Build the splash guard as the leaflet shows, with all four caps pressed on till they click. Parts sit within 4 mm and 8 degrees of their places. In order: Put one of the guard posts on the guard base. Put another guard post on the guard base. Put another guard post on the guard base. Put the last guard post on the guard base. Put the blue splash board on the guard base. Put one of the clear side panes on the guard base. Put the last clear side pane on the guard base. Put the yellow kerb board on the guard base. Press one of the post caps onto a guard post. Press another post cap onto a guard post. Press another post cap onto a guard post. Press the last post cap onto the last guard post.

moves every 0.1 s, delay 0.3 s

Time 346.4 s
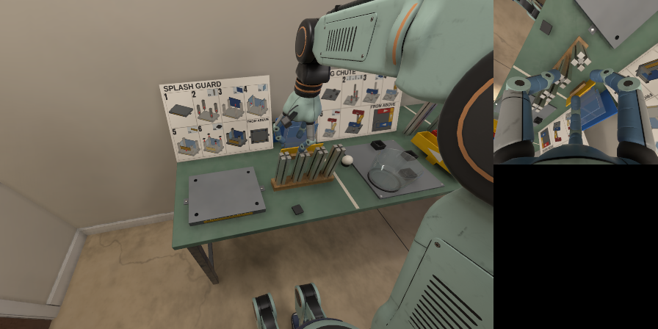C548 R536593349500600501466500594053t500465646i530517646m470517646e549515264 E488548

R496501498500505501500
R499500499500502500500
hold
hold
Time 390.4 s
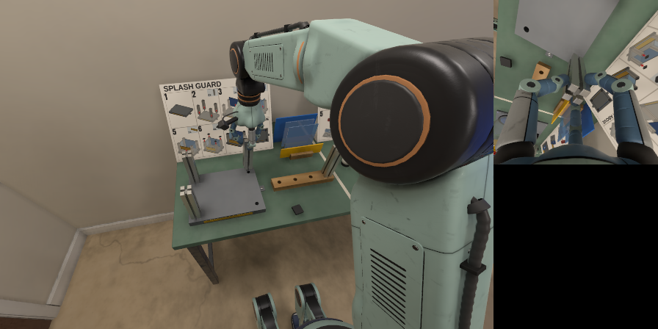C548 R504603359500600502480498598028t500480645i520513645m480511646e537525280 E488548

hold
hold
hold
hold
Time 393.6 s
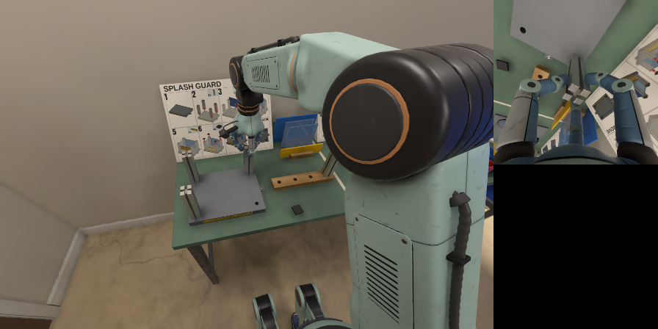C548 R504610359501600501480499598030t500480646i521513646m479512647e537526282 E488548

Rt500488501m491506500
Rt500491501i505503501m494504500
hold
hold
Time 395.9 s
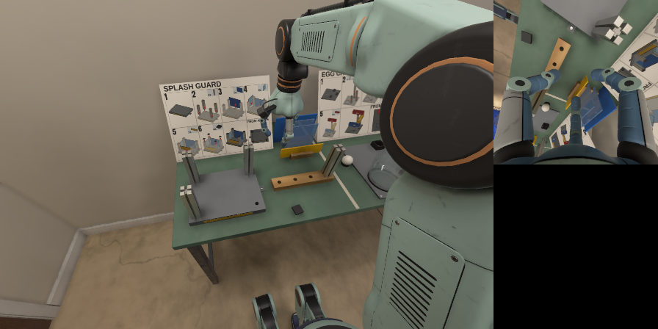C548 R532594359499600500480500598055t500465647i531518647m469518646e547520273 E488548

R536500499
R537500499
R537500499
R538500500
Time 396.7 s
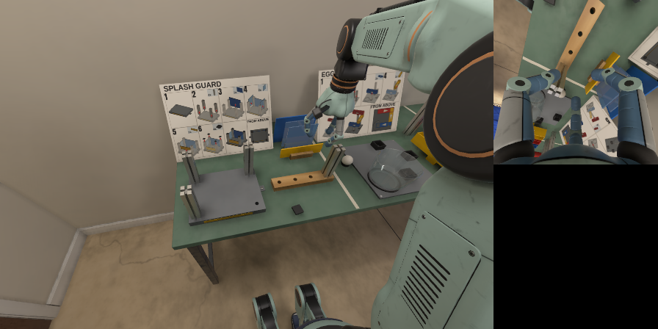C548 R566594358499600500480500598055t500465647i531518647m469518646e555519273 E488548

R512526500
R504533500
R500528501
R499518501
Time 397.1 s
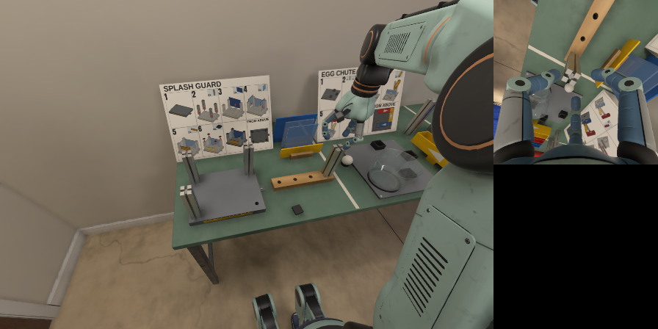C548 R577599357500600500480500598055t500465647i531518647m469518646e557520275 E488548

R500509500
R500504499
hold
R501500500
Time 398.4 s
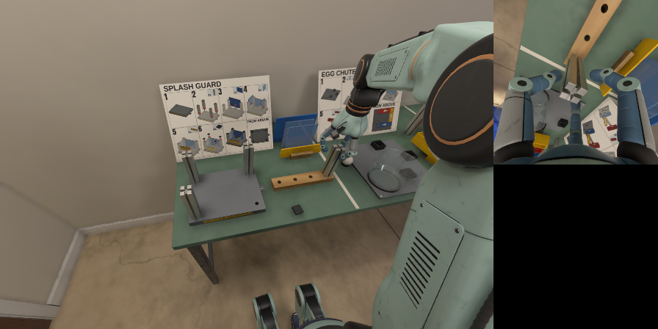C548 R578610357500600500480500598047t500469647i528515647m472516646e558521277 E488548

Rt500505500i496497500m504498500
Rt500505500i496497500m504498500
Rt500505500i496497500m504498500
Rt500503499i496498499m503498499
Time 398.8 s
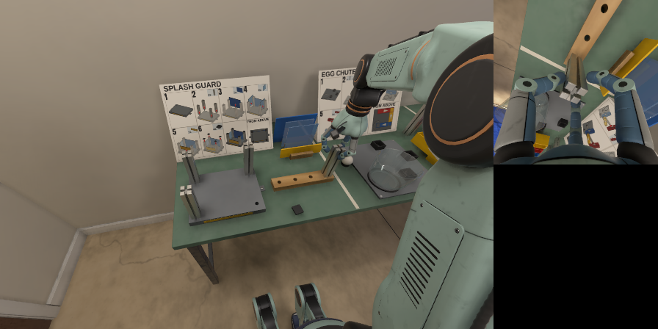C548 R578610357500600500480500598036t500475647i523513647m477514646e558521277 E488548

Rt500508496i488494494m512493495
Rt500514493i480489489m519489490
Rt500516492i478488487m522488488
Ri479489488
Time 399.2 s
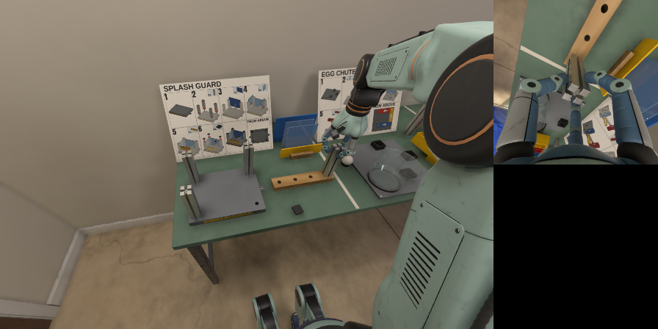C548 R578610357500600500480500598030t500479646i521512647m478512647e558521277 E488548

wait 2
R500492500m521490489
R500484500
R499476499
R498473498
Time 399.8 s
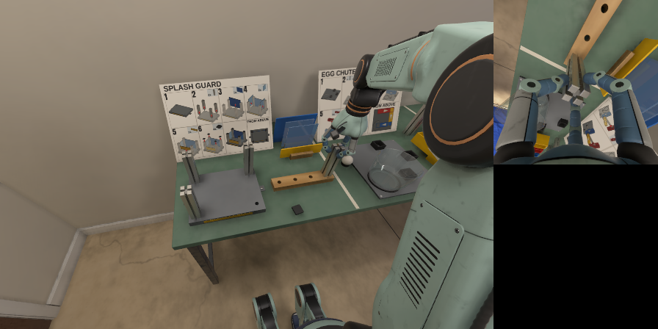C548 R578610357500600500480500598027t500480645i520511646m479511646e558521277 E488548

R490478494
R481487491
R474495488
R470499486
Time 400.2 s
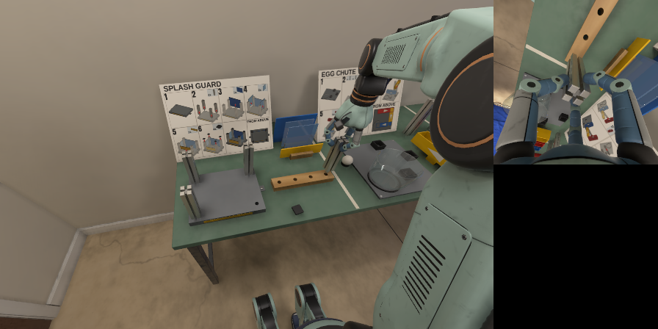C548 R577600357500600500480500598027t500480645i520511646m479511646e556519273 E488548

R469501485500500500500
R470501485
R471501486t500514494i479490489m522491489
R471501486
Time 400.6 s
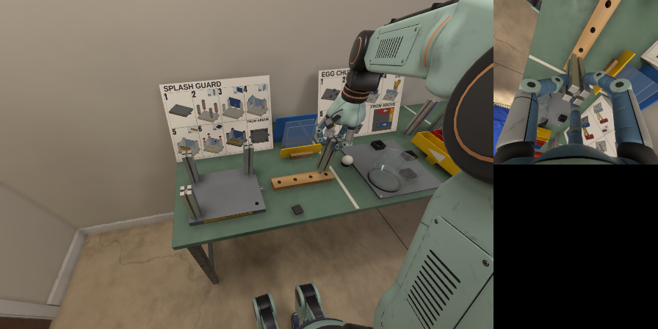C548 R565598351500600500480500598027t500480645i520511646m479511646e553516266 E488548

R470500486
R470500485
R470500485
R470499484
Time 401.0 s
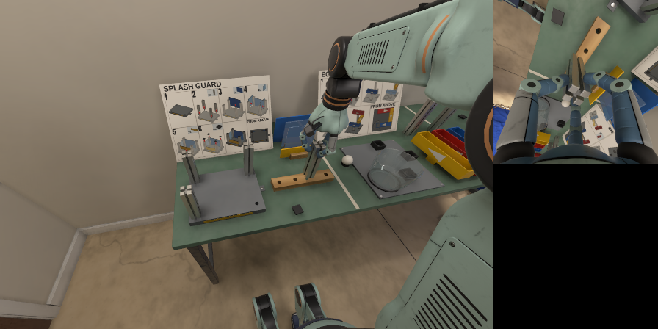C548 R552599345501600500480500598027t500481645i520511646m480512646e551514260 E488548

R471499484t500513494i478491489m522490488
R470500484501500500500
R470501484
R471501485
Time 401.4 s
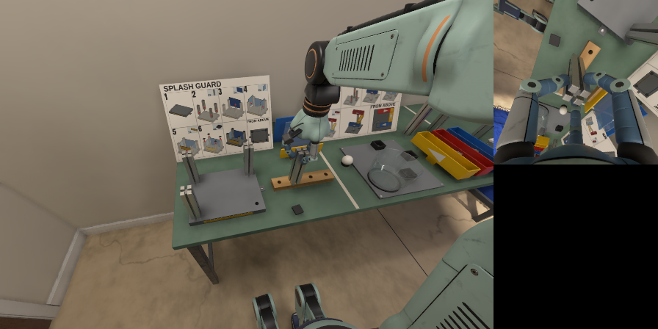C548 R539599338501600500480500598027t500481645i520511646m480512646e550512254 E488548

R470501485
R469501485
R470501485
R473502486
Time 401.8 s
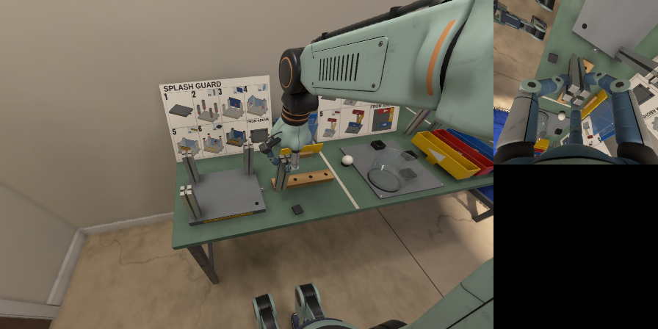C548 R526599331501600502480499598027t500481645i520511646m480512646e550512251 E488548

R481505491
R489508496
R494506500
R497503500i477491489m523491488
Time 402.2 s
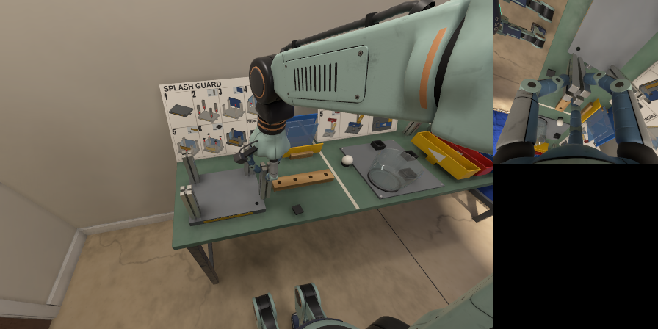C548 R513600325501600502480499598027t500481645i520511646m480512646e550512251 E488548

hold
hold
R500500500
hold
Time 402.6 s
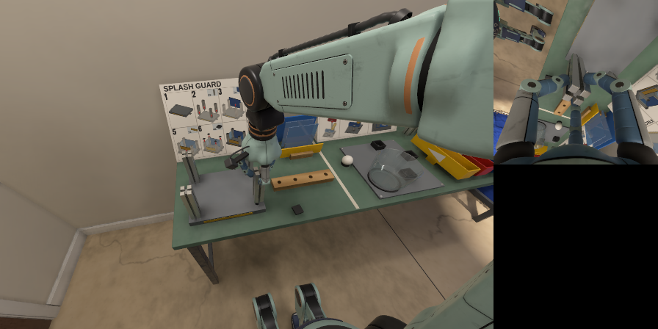C548 R511603325501600501480499598027t500481645i520511646m480512646e550512252 E488548

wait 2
R500502500501499501500
R500505500501499502500t500512494i476492488m523491488
R500504500501500501500
hold
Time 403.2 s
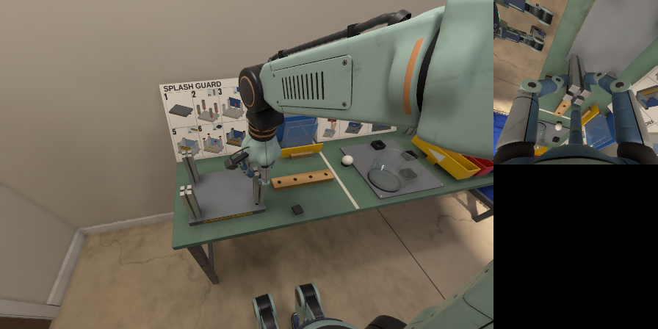C548 R511603325500600502479498598027t500481645i520511646m480512646e550512251 E488548

R500500500
hold
R500500500
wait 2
R500500500
hold
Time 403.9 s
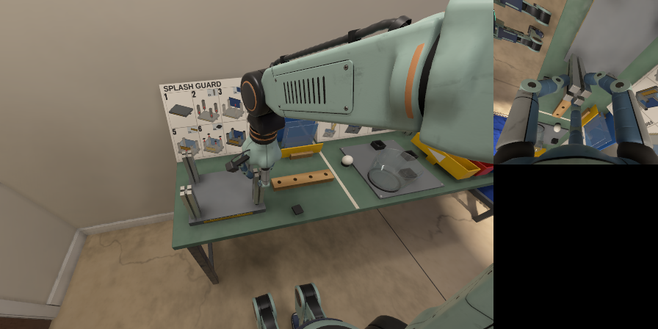C548 R511604325499600503479497598027t500481645i520512646m480512646e550512251 E488548

R500501500
R500502500
R500503500
R500503500t500511495i476491487m524492487
R500503501
R500503501
R500503500
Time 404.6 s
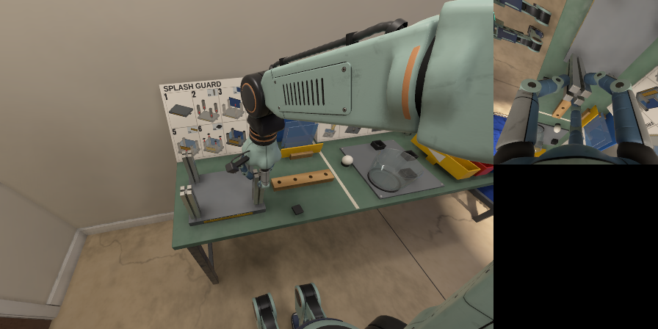C548 R511606325499600503479497598027t500481645i520512646m480512646e550512252 E488548

R500502499
hold
hold
R500502500
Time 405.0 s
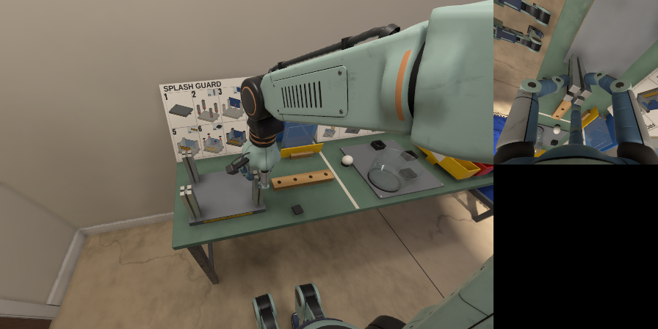C548 R511607325499600503479497598027t500481645i520512646m480513646e549512252 E488548

R500505500
R500506500
R500506500
R500505500
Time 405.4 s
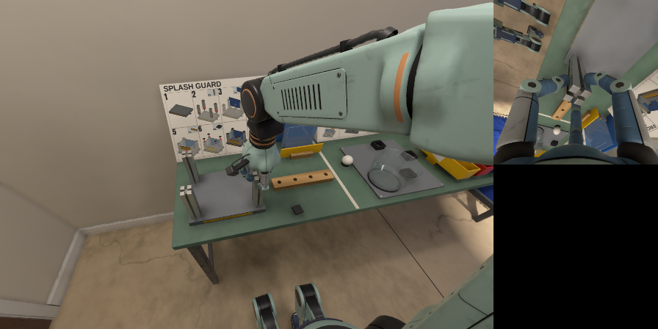C548 R511608325499600503479497598027t500481645i520512646m480513646e549512253 E488548

R500504500t500510496i476492488
R500502500
R500502500
hold
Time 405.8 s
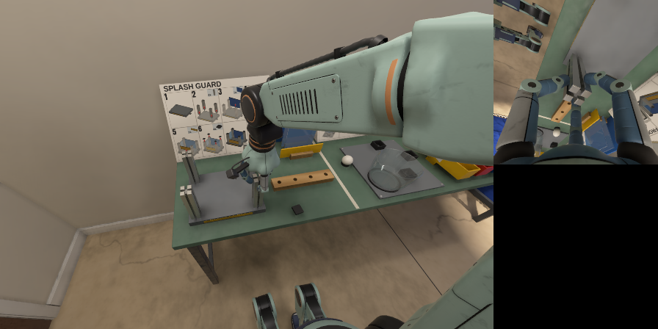C548 R511611325499600503479497598027t500481645i520512646m480512646e549512253 E488548

hold
R500503500t500505498i487496495m512496495
Rt500499500i499500500m501500500
Rt500498500i502501500m498501500
Rt500496500i503502500m497502500
Rt500487500i508505500m491505500
Rt500486501i511506500m489507500
Ri507504500m493504501
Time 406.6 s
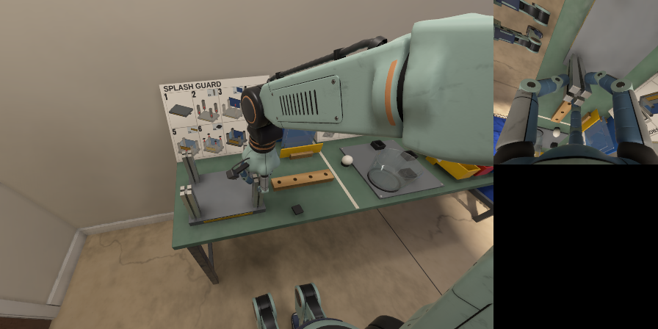C548 R511611325499600503479497598032t500480645i522513646m478513646e549512254 E488548

Rm498501501
hold
Rm501499500
hold
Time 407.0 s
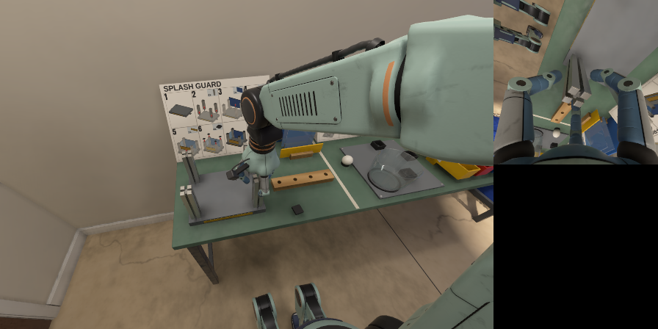C548 R511611325499600503479497598055t500466646i531518646m468519646e549512254 E488548

hold
hold
R499493500
R499485501
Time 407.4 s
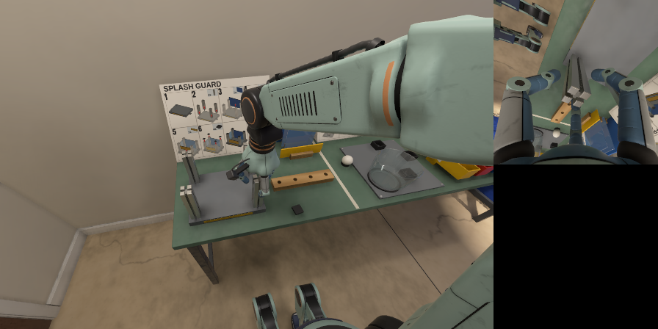C548 R511611325499600503479497598055t500465646i531518646m469518647e549512254 E488548

R500477502499500500500
R500472502498501500500
R501470503
R504469505499500499500
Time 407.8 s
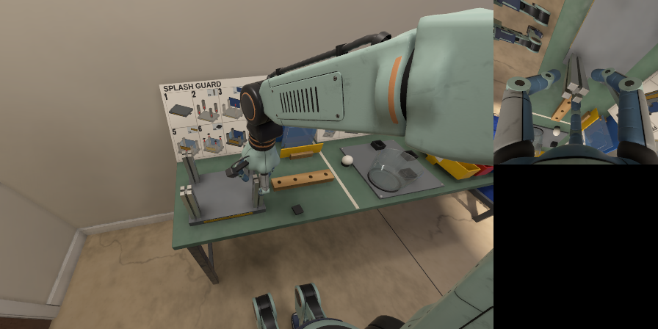C548 R511607325499600502479497598055t500465646i531518646m469518647e549512252 E488548

R509473508499500499500
R513476512
R512483510
R509490507
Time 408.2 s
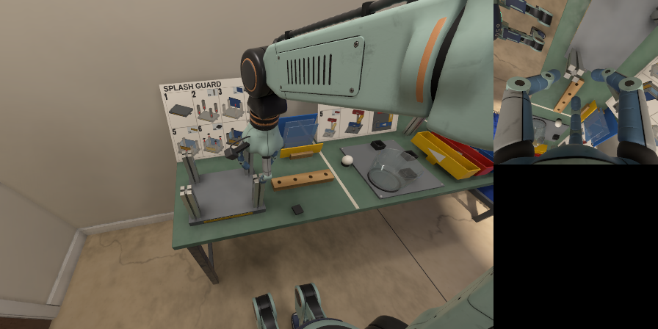C548 R512594327500600501480499598055t500465646i531518646m469518647e550512251 E488548

R505495503
R502497502
R501499501
hold
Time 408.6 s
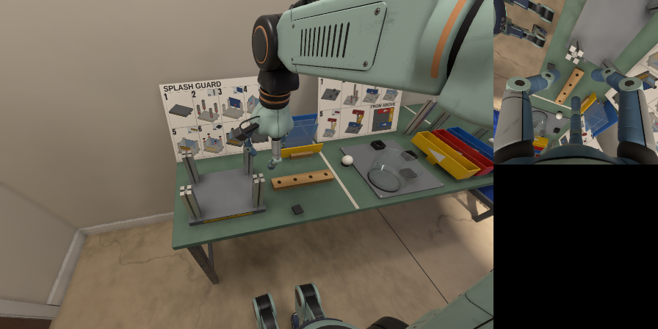C548 R516587331500600500480500598055t500465646i531518646m469518647e550512251 E488548

hold
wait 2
B504500500
B516500500
B531500500
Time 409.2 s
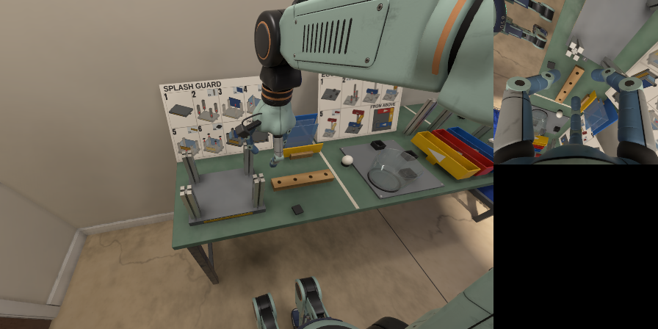C548 R517587331500600500480500598055t500465646i531518646m469518647e550512251 E488548

B544500500
B552500500
B551500501
B545500501
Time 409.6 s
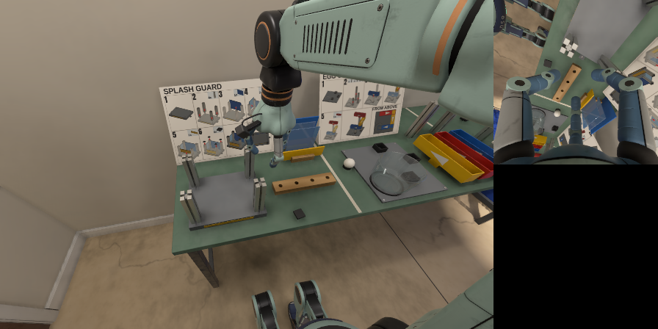C548 R517586331500600501480499598055t500465646i531518646m469518647e549512255 E488548

B534500500
B517500500
hold
hold
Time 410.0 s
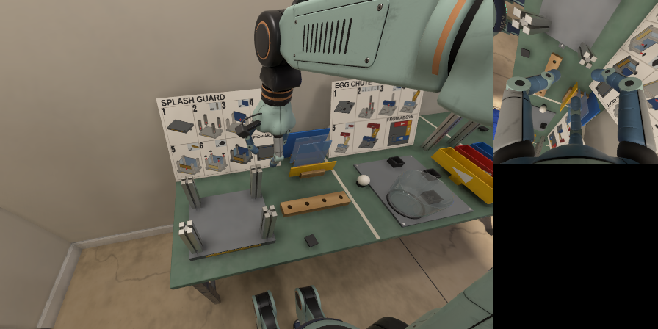C549 R517587331500600500480500598055t500465646i531518646m469518647e550512252 E488548

hold
hold
hold
hold
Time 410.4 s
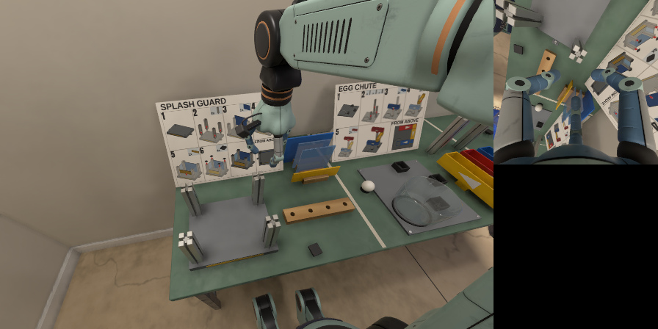C548 R517586331500600501480499598055t500465646i531518646m469518647e550512252 E488548

hold
hold
R506502506t500507500i494496500m506496500
R512504514t500511500i490494500m510494500
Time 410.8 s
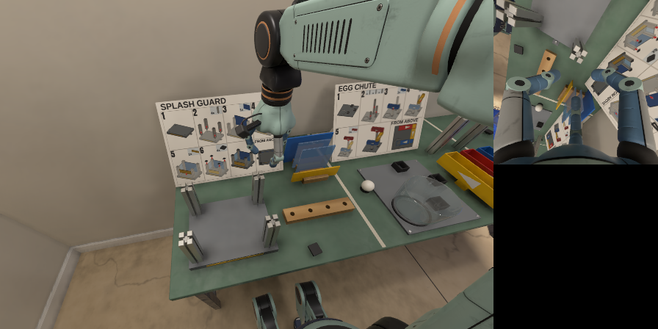C548 R517587331500600500480500598055t500465646i531518646m469518647e550512251 E488548

R518507522t500512500i490494500m511494500
R523509527t500502500i498499500m502499500
R526510528t500505498i493496497m507496497
R526510529t500504500i496498500m504498500
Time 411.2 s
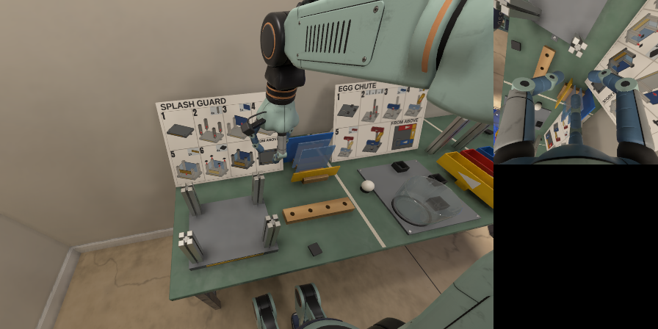C548 R522588336500600500480500598036t500475646i523513647m477513647e549513255 E488548

R525510529t500505499i494497498m507496498
R526511530t500509497i489493495m512493495
R526511529t500501500i499499500m502499500
R526510530t500505498i493496497m507496497
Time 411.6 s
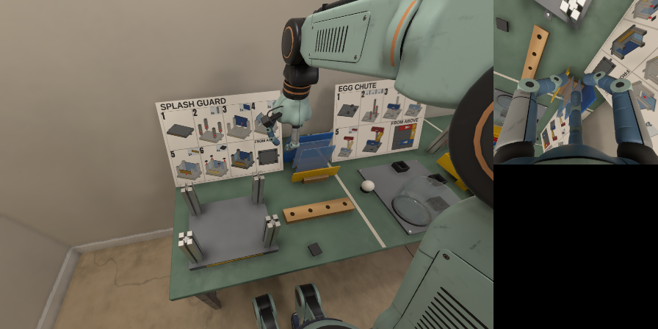C548 R533593349500600500480500598025t500480646i518511646m483510646e548516265 E488548

R524509529t500498501i502501502m498501501
R524509529t500496502i504503503m494503503
R524509529
R525510529
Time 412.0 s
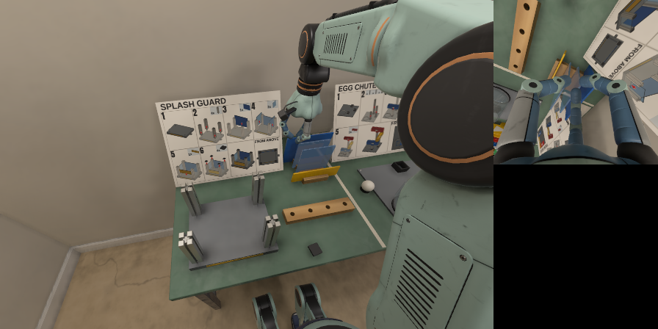C548 R544597362500600500480500598011t500485644i512507643m490506643e549521276 E488548

R526511528
R525510527i501500500
R519507520
R513505514
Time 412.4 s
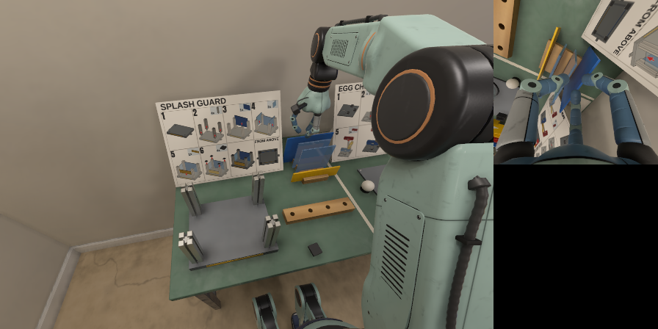C548 R555601375500600500480500598024t500480646i517510647m483510647e553529288 E488548

R507503507
R503502503
hold
R500500501
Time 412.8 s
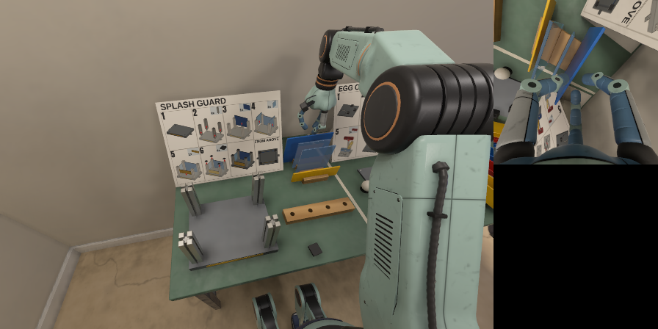C548 R561604381500600500480500598024t500479647i517510646m482510647e555534295 E488548

hold
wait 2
R500503500
R500507500
R500511500
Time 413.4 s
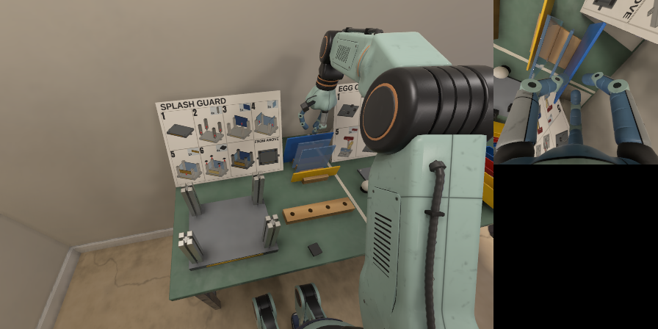C548 R562604382500600500480500598024t500479647i517510646m482510647e555534295 E488548

R500514500
R500515500
R500514500
R500511500
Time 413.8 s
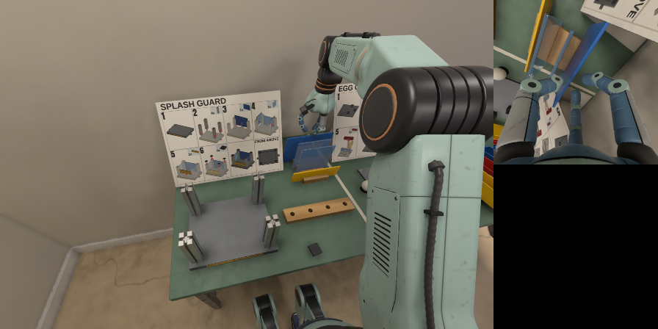C548 R562608382500600500480500598024t500479647i517510646m482510647e555535295 E488548

R500507501
R500504500
R500502500
hold
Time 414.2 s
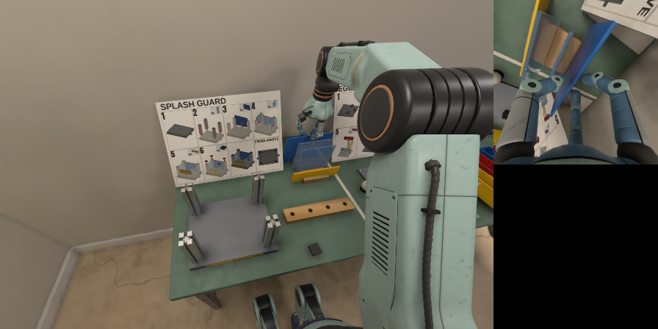C548 R562613382500600500480500598024t500479647i517510646m482510647e555536296 E488548

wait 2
Rt500505500i496498500m505497500
R500500499
Rt500505500i496498500m505497500
Rt500505500i496498500m505497499
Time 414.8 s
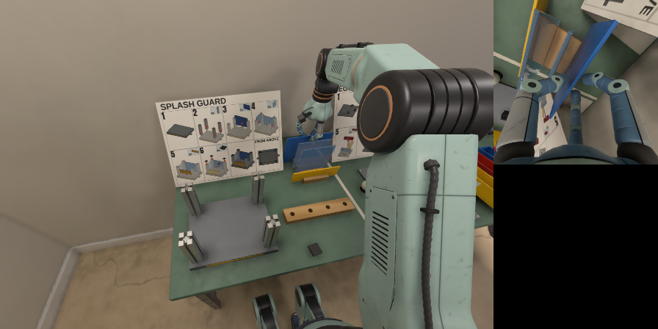C548 R562614382500600500480500598023t500480647i517510646m483510647e555536296 E488548

Rt500505500i496498500m505497500
Rt500505500i496497500m505497500
Rt500500499i496497500m505497500
Rt500499500i500499500m506496499
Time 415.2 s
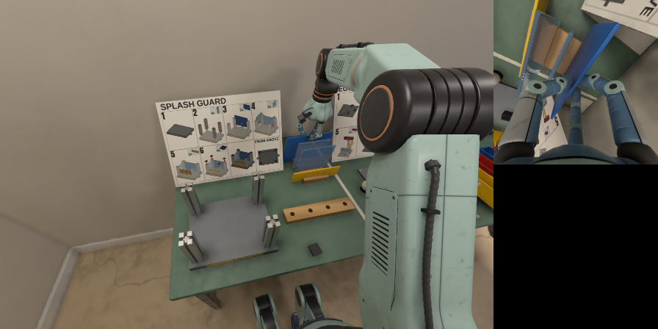C548 R562614382500600500480500598010t500487647i512507647m489506647e555535296 E488548

Rt500505498i496497498m505496497
Rt500512495i488493493m512492492
Rt500518491i481489487m518489486
Rt500519490i481488486m520487484
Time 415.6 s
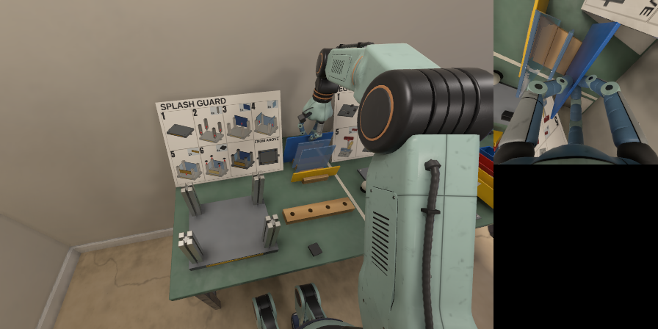C548 R562614382500600500480500598006t500487647i510505647m493505647e555535296 E488548

Ri482488486
R500499499
hold
hold
hold
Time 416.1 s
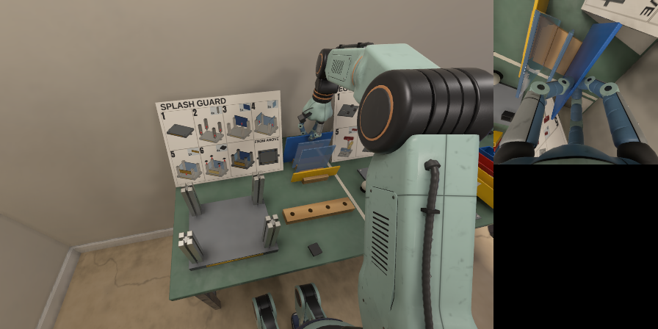C548 R562614381500600500480500598001t500490646i506505645m495505646e555535296 E488548

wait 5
R501497499
R501494499
R500490499
R499488500
R500486500
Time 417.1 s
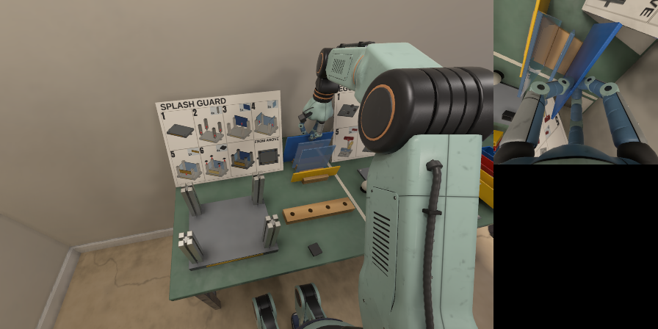C548 R562613381500600500480500598001t500490646i506505645m495505646e555535295 E488548

R501486501
R501486500
R500488500
R500490500
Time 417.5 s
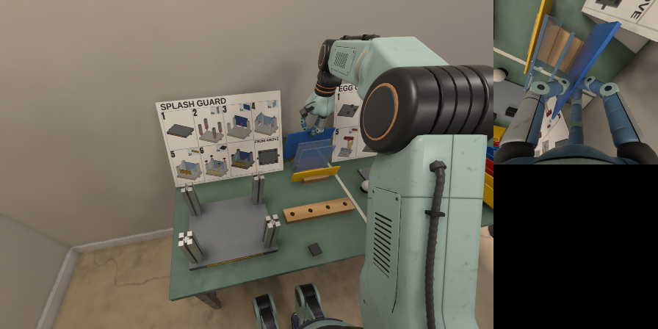C548 R562607381500600501480500598001t500489647i506505645m495505646e555534295 E488548

R500494500
R500496500
hold
hold
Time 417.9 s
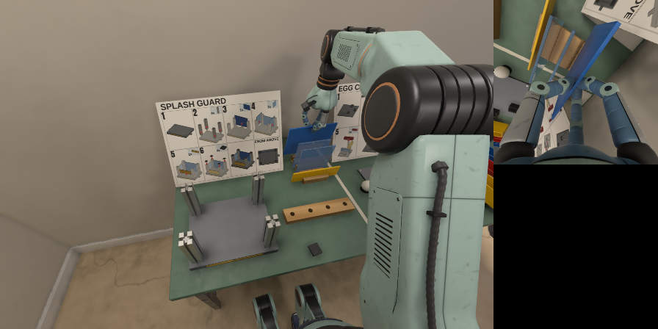C548 R562603381500600500480500598001t500489647i506505645m495505646e555534294 E488548

hold
hold
R499494499
R499486499
R500479499
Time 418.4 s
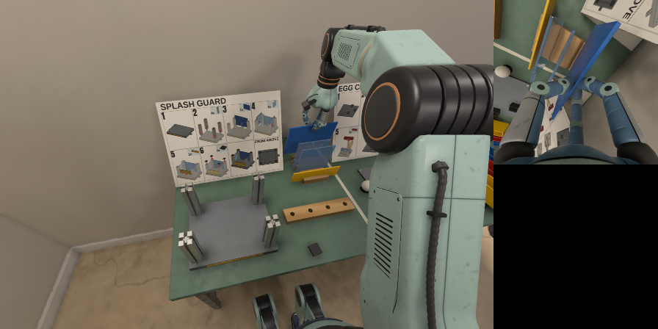C548 R562603381500600500480500598001t500489647i506505645m495505646e555534294 E488548

R500474499
R500471499
R499471499
R499472500
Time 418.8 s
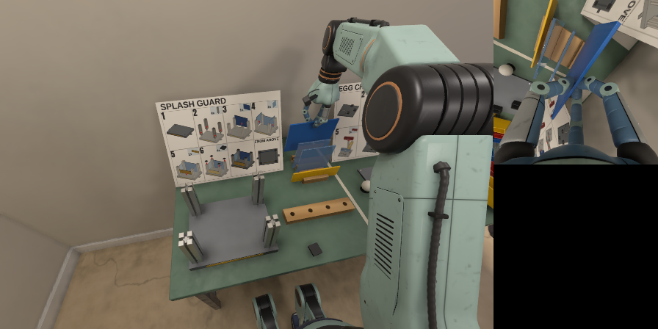C548 R562596381500600500480500598001t500489647i506505645m495505646e555533294 E488548

R499472500
R498475496
R495478491499501500500
R490481485
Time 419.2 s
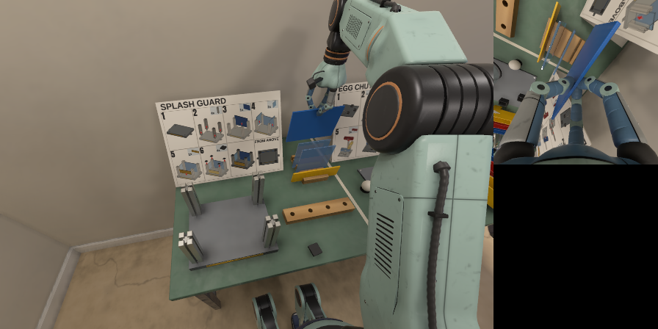C548 R561583381500600501480499598001t500489647i506505645m495505646e556534295 E488548

R487484482499500499500
R486485480498500499500
R485486481
R483489482499501500500
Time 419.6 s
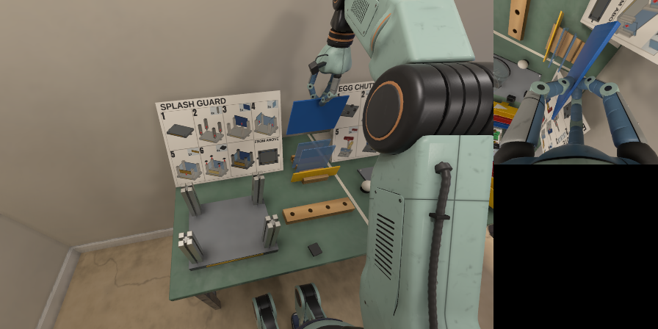C548 R558574376500600500481500598001t500489647i506505645m495505646e554531291 E488548

R481492483
R479496483499500500500t500518489i482489487m518486485
R478499483
R476500483
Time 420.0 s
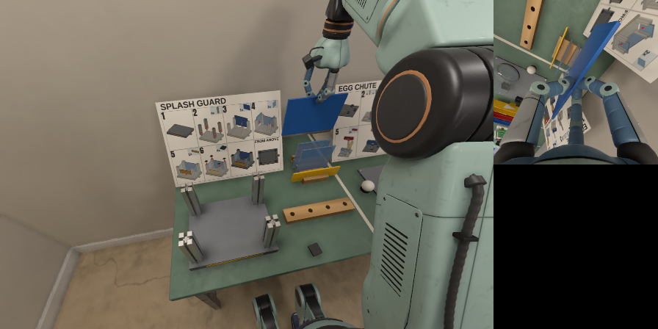C548 R551569368501600498482502598001t500489647i506505645m495505646e551525283 E488548

R475499483
R477499483
R477500483
R478500483
